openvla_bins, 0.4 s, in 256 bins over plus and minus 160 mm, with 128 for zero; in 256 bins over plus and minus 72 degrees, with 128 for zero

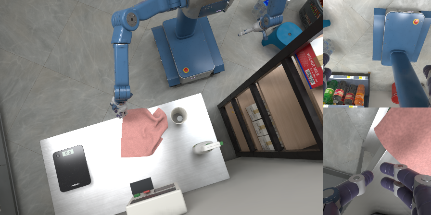R -237 27 1350, -24 42 88, 73 67 -13, 9, tips 0 -14 145, 12 12 146, -12 12 146. L 534 -452 1467, -7 -6 100, -96 29 -5, 126, tips 0 75 145, 12 -74 147, -12 -74 147. Camera 1396, 0 -18 -98

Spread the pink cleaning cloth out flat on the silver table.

140 149 131 135 131 111 17 128 128 128 128 128 128 128 128 128 128 128 128 128 128 128 255 128 128 128 128 128 128 128 128 128
